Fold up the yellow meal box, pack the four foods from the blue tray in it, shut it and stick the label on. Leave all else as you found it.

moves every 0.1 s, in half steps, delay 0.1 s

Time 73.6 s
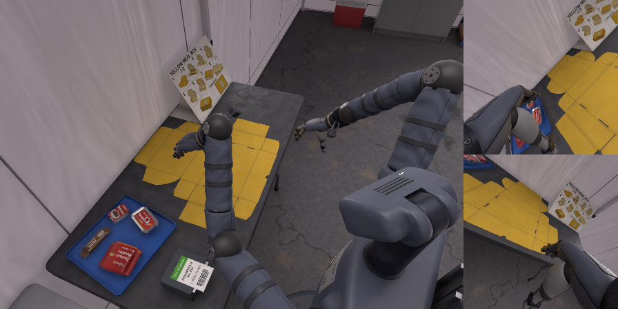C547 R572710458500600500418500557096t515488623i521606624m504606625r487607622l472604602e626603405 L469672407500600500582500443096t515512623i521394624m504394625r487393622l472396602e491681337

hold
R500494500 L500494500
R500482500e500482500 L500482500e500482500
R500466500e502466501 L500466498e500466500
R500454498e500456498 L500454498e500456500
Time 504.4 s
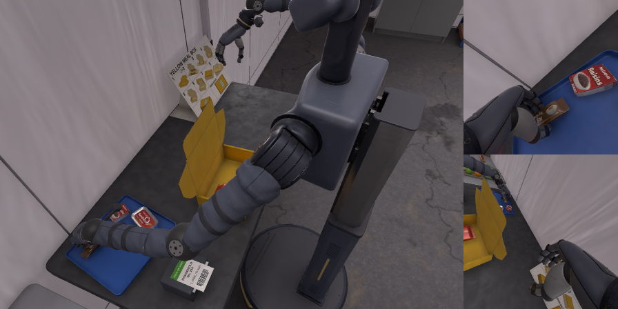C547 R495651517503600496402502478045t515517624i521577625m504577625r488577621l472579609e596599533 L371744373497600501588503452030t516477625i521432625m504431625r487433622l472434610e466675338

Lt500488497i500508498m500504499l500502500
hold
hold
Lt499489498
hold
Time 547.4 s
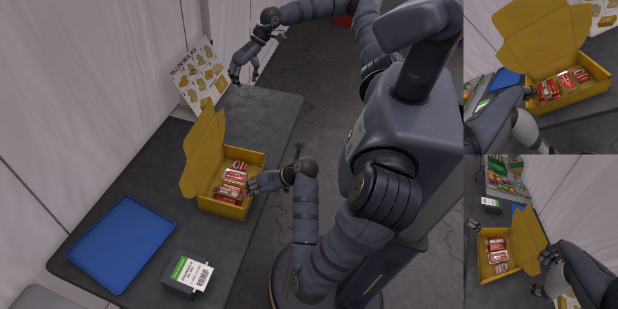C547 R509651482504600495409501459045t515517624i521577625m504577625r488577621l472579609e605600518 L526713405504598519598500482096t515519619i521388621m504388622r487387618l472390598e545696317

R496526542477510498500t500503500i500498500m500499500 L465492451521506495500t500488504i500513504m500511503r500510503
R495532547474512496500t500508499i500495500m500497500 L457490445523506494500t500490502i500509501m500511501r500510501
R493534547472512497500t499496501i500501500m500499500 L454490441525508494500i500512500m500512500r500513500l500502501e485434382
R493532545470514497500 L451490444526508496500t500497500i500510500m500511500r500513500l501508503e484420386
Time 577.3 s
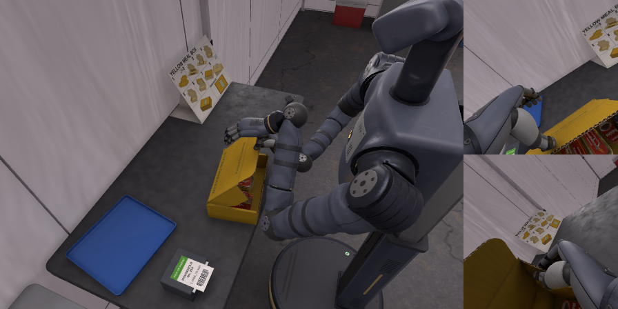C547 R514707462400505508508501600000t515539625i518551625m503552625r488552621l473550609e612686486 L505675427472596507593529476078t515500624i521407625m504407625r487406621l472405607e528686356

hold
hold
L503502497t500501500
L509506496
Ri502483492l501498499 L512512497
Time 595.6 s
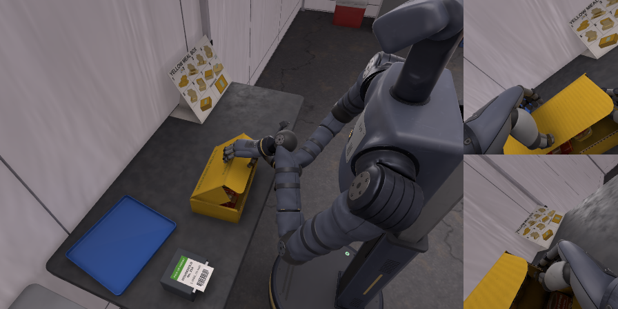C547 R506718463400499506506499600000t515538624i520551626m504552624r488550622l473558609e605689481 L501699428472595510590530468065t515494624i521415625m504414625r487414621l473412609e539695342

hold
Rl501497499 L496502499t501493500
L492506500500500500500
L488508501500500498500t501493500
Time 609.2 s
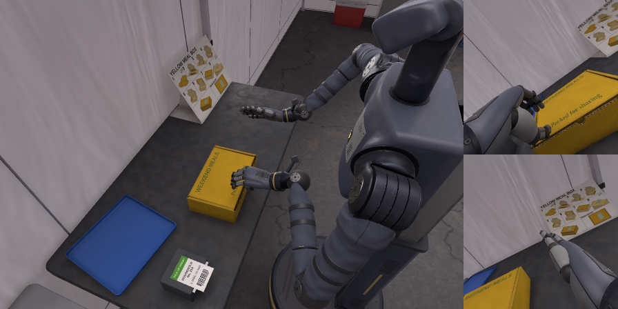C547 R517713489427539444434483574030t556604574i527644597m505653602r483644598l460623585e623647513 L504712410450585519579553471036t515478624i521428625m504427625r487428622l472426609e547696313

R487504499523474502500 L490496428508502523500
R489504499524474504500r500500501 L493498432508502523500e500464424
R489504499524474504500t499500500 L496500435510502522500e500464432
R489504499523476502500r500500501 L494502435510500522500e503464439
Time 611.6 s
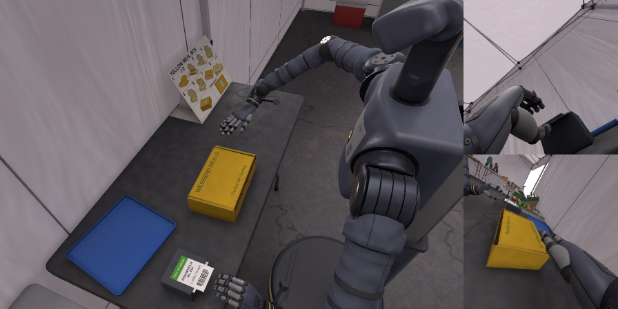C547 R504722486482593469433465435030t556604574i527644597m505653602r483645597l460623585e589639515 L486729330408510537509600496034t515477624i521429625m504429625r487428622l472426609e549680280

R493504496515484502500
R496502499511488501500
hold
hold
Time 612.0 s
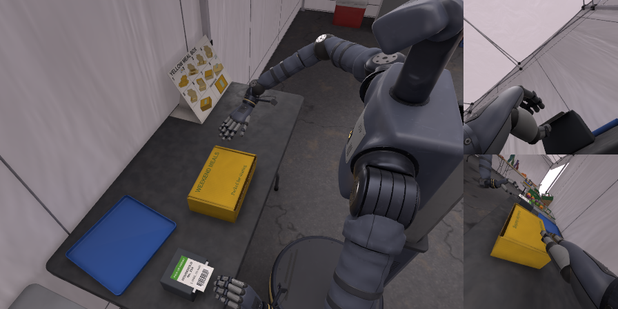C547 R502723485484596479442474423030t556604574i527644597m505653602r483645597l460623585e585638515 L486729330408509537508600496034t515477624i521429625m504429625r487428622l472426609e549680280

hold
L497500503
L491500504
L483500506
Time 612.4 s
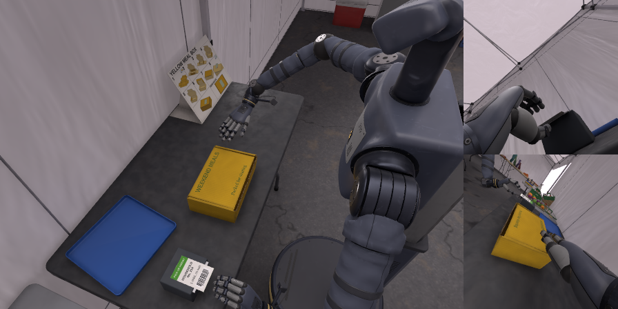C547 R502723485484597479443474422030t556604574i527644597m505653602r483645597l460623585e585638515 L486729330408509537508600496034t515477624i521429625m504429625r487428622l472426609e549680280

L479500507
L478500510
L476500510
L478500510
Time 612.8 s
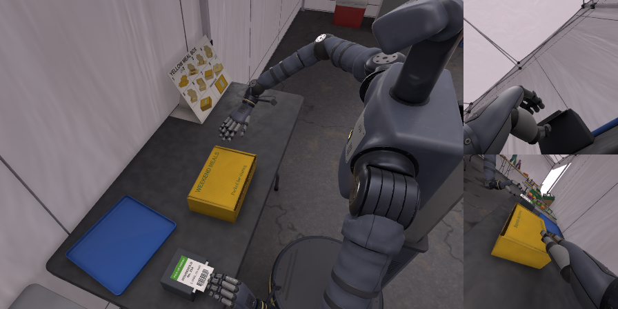C547 R502723485484597479443474422030t556604574i527644597m505653602r483645597l460623585e585638515 L481730332408509537508600497034t515477624i521429625m504429625r487428622l472426609e547681282

L479500507
L483500506e487500507
L489500505e489500507
L495500503e495500503
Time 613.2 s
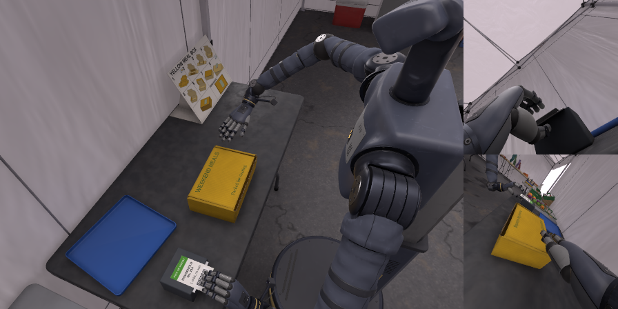C547 R502723485484597479443474422030t556604574i527644597m505653602r483645597l460623585e585638515 L477730334408509537508600496034t515477624i521429625m504429625r487428622l472426609e545682284

hold
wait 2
Lt500495500i500504500m500505500r500505500l500505500
hold
Li500504500m500505500r500505500l500505500
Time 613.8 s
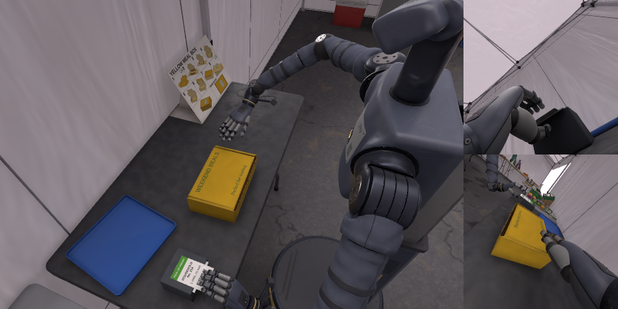C547 R502723485484597479443474422030t556604574i527644597m505653602r483645597l460623585e585638515 L476730334408509537508600496032t515477624i521430625m504429625r487429622l472427609e544682284

Lt500496500i500504500m500505500r500505500l500505500
Lt500496500i500504500m500505500r500505500l500505500
Lt500496500i500504500m500505500r500505500l500505500
Lt500496500i500505500m500505500r500505500l500505500
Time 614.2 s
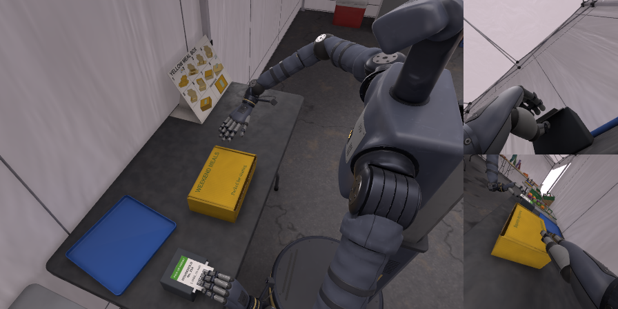C547 R502723485484597479443474422030t556604574i527644597m505653602r483645597l460623585e585638515 L476730334408509537508600496020t515471624i521435625m504436625r487436622l472434609e544682284

Lt500496500i501505500m500505500r500505500l500505500
Lt500496500i501505500m500505500r500505500l500505500
Lt500496500i500505500m500505500r500505500l500505500
Lt500495500i500505500m500505500r500505500l500505500
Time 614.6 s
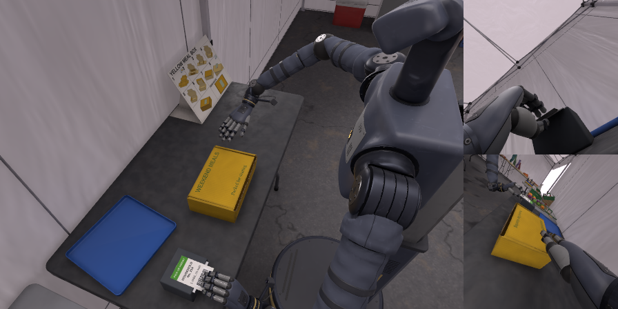C547 R502723485484597479443474422030t556604574i527644597m505653602r483645597l460623585e585638515 L476730334408509537508600496009t515466624i521441625m504442625r487442622l472440609e544682284

Lt500495500i500505500m500505500r500505500l500505500
Lt499495500i500505500m500504500r500504500l500504500
Lt499495500i500505500m500501500
Lt500496499i500502499m500502499r500505500l500505500
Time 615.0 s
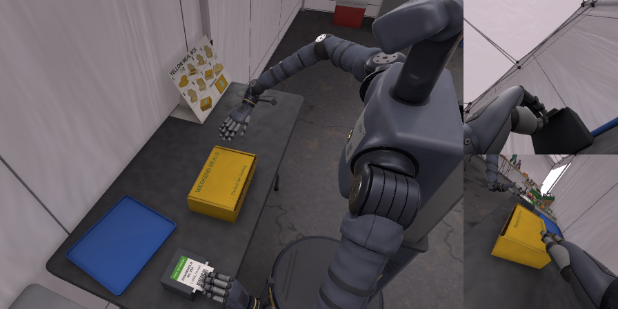C547 R502723485484597479443474422030t556604574i527644597m505653602r483645597l460623585e585638515 L476730334408509537508600496000t515461625i521446626m504447626r487448622l472446609e544682284

L498500500t501489495i499505497m500504497r501503499
Lt502482492i499508496m500506497r501504498
Lt502481492i499509496r501505498
Lm501506497r500504498
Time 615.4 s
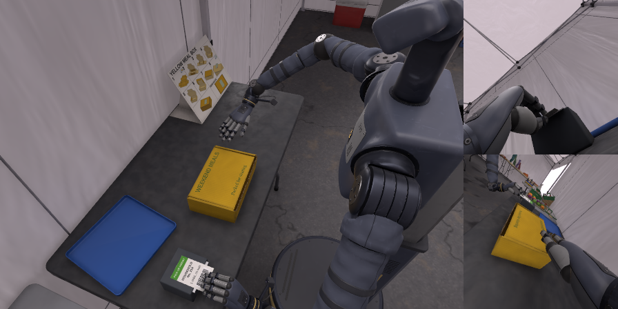C547 R502723485484597479443474422030t556604574i527644597m505653602r483645597l460623585e585638515 L476729334408509537508600496000t515459624i521448625m504448625r487449622l472450609e544682284

hold
Lt502481492r501504498
L500498500501500498500
L500494500500500494500
L500490500498500492500
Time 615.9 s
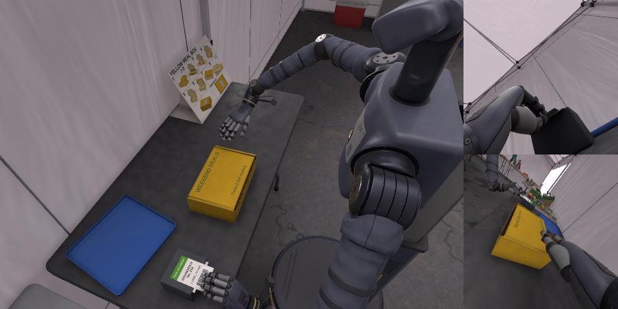C547 R502723485484597479443474422030t556604574i527644597m505653602r483645597l460623585e585638515 L476729334408510537509599496000t515459624i521448625m505448625r487449622l472451609e544681283

L500488500496500493500
L500488500498500492500
L500490498499500494500
L500490498499500494500
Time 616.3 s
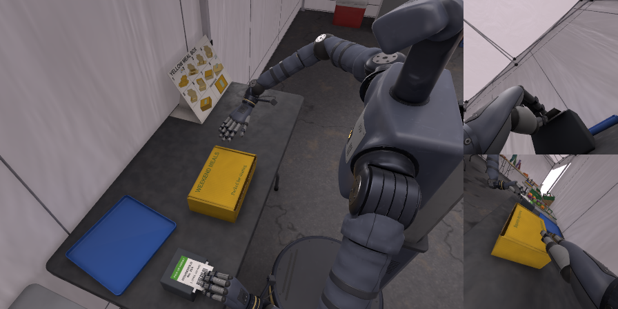C547 R502723485484597479443474422030t556604574i527644597m505653602r483645597l460623585e585638515 L476727334408516536515599494000t515459624i521448625m505448625r488451621l472451609e544678279

L501490498496500493500
L501488498496500493500
L500488498498500492500
L498488500498500492500
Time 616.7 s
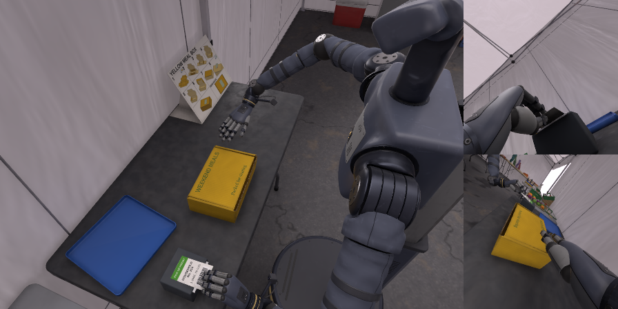C547 R502723485484597479443474422030t556604574i527644597m505653602r483645597l460623585e585638515 L476725334409521536520598492000t515459624i521448625m505448625r488452621l472451609e544674275

L498488500498500492500
L498490500499500494500
L499490502497502495500
L500490502496500493500
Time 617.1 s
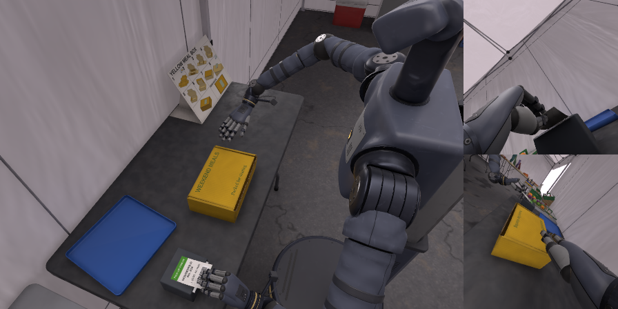C547 R502723485484597479443474422030t556604574i527644597m505653602r483645597l460623585e585638515 L476723334410527535525596490000t515458624i521448625m505448625r488453620l472451609e544670272

L500490500498500492500
L498488500498500492500
L496490501496500493500
L498490500496500493500
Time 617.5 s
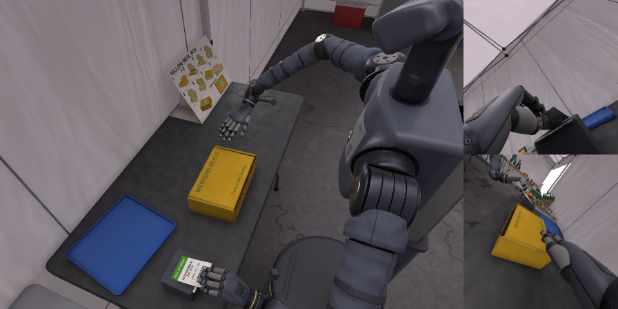C547 R502723485484597479443474422030t556604574i527644597m505653602r483645597l460623585e585638515 L476721334412533535530595488000t515458624i521448625m505448625r488453620l472451609e543667269

L498490500498500492500
L498492500
L500496502
Lt502483493
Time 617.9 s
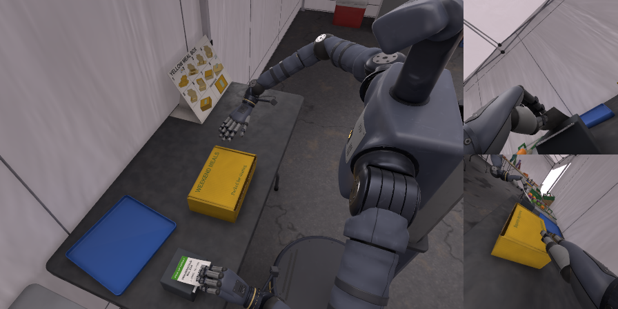C547 R502723485484597479443474422030t556604574i527644597m505653602r483645597l460623585e585638515 L475719335414538534535593487000t515458624i521448625m505448625r488453620l472451609e543663267

hold
hold
L500498500
L500496500
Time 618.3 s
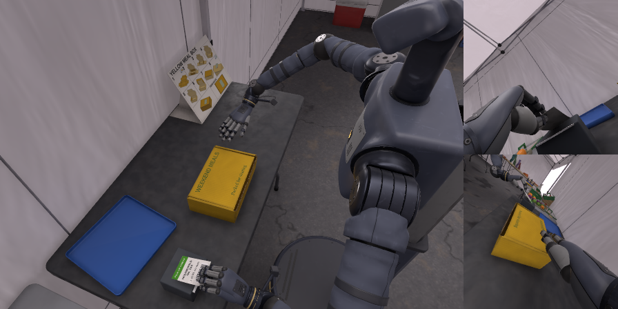C547 R502723485484597479443474422030t556604574i527644597m505653602r483645597l460623585e585638515 L475719335414537534535593487000t515458624i521448625m505448625r488453620l472451609e543663267

L500494498500500498500
L500492498
L500490500
L500488500
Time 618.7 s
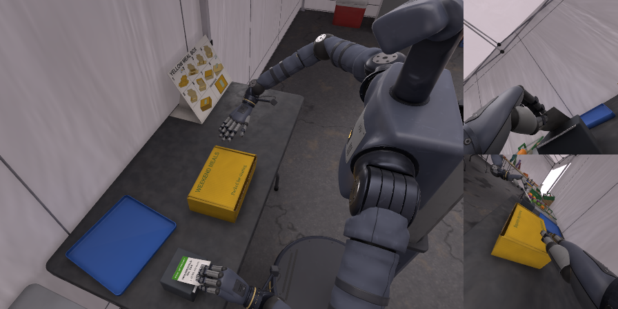C547 R502723485484597479443474422030t556604574i527644597m505653602r483645597l460623585e585638515 L475718334414538534536592486000t515458624i521448625m505448625r488453620l472451609e543662266

L500488500
L500488500
L500488500498500499500
L500488500
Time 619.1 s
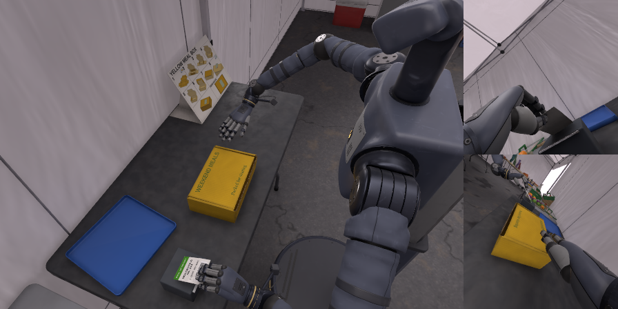C547 R502723485484597479443474422030t556604574i527644597m505653602r483645597l460623585e585638515 L475715335414538534536592486000t515458624i521448625m505448625r488453620l472451609e543660265

L500488500
L500488500
L500488500
L500490500
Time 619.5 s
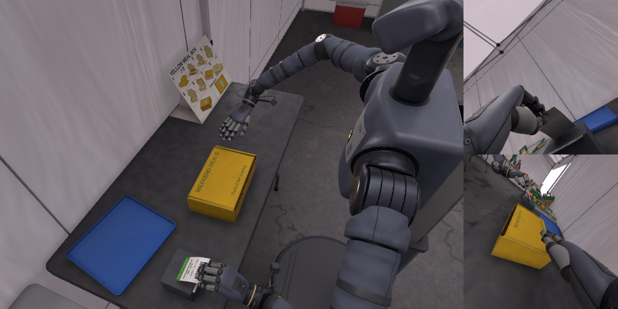C547 R502723485484597479443474422030t556604574i527644597m505653602r483645597l460623585e585638515 L475712335414539534536592485000t515458624i521448625m505448625r488453620l472451609e542658264

L500490502
L500488502
L500488502
L500488502
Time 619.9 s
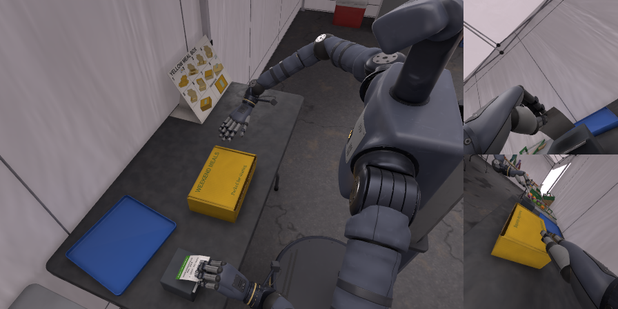C547 R502723485484597479443474422030t556604574i527644597m505653602r483645597l460623585e585638515 L475710335414539534536592485000t515458624i521448625m505448625r488453620l472451609e542657263

L500488502
L500488502
L500488502
L502490501
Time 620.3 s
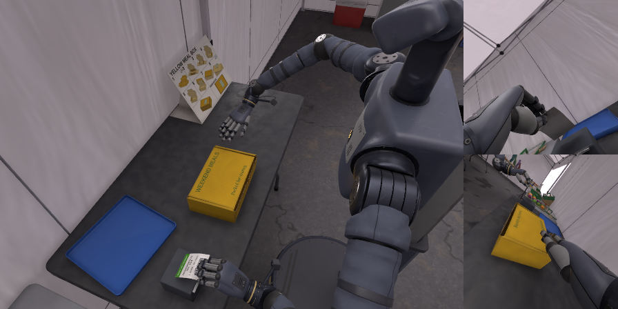C547 R502723485484597479443474422030t556604574i527644597m505653602r483645597l460623585e585638515 L475708335414539534536592485000t515458624i521448625m505448625r488453620l472451609e542655262

L503490503
L501490504
L501490504
L501492504
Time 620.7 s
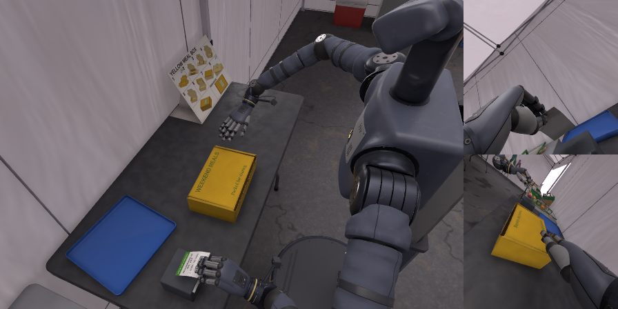C547 R502723485484597479443474422030t556604574i527644597m505653602r483645597l460623585e585638515 L476705336414539534536592485000t515458624i521448625m505448625r488453620l472451609e542653262

L500496502500498500500
hold
hold
L503498512
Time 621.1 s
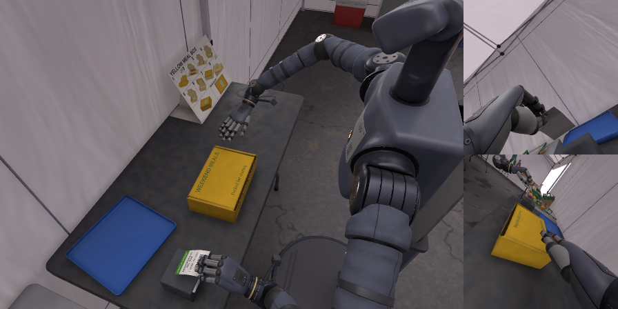C547 R502723485484597479443474422030t556604574i527644597m505653602r483645597l460623585e585638515 L476705336414539533537592486000t515458624i521448625m505448625r488453620l472451609e542653262

L505496528
L509494543e493520514
L513492552
L513494561
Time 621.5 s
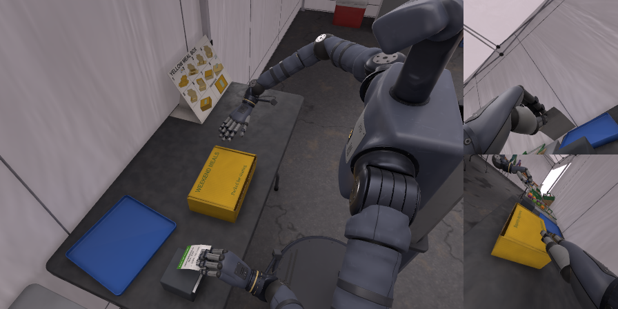C547 R502723485484597479443474422030t556604574i527644597m505653602r483645597l460623585e585637515 L477704342414539533537592486000t515458624i521448625m505448625r488453620l472451609e541656263

L514496565
L515496566500500502500
L514496565
L513496567
